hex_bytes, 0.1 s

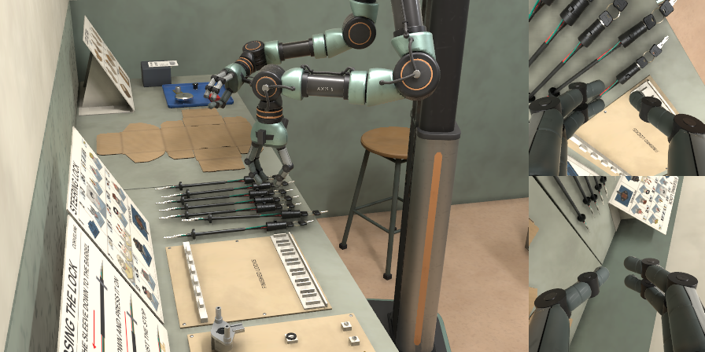R -145 609 1886, -51 34 -79, -5 -93 -37, 16, tips 0 -17 146, 12 16 147, -12 16 147. L 14 677 1496, 0 100 0, 86 0 -51, 26, tips 0 22 145, 12 -21 147, -12 -21 147. Base. Camera 804, 0 41 91, 100 -1 0

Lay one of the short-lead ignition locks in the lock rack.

7F581E8177937E7824DFA8008008008008008008008008007F88338377FC8008E6C98800800800800800800800800800800800800
